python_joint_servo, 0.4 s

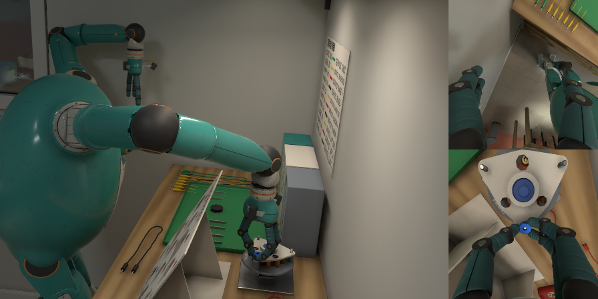R joints 97 99 -101 103 -78 68 -105, 407 -464 101, 0 0 -100, 58 -82 0, 12, tips 0 -14 146, 12 15 146, -12 15 147. L joints 86 123 -49 132 -55 96 -53, 253 376 299, 0 0 -100, 0 -100 0, 126, tips 0 75 145, 12 -74 147, -12 -74 147. Torso joints 469. Base. Camera -51 -1385 691, 34 89 -31, 94 -34 7
right.servo_j([1.686, 1.724, -1.764, 1.804, -1.362, 1.190, -1.825])
right.gripper.move(0.012)
right.move_thumb(0.000, -0.014, 0.146)
right.move_index(0.012, 0.015, 0.146)
right.move_middle(-0.012, 0.015, 0.147)
left.servo_j([1.495, 2.144, -0.860, 2.306, -0.966, 1.673, -0.925])
left.gripper.move(0.126)
left.move_thumb(0.000, 0.075, 0.145)
left.move_index(0.012, -0.074, 0.147)
left.move_middle(-0.012, -0.074, 0.147)
torso.move(0.469)
base.move(0.000, 0.000, 0.000)

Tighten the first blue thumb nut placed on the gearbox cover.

right.servo_j([1.680, 1.705, -1.777, 1.788, -1.359, 1.182, -0.894])
right.gripper.move(0.000)
right.move_thumb(0.000, -0.002, 0.141)
right.move_index(0.012, 0.007, 0.144)
right.move_middle(-0.012, 0.006, 0.143)
left.servo_j([1.484, 2.133, -0.869, 2.306, -0.976, 1.668, -0.922])
torso.move(0.472)
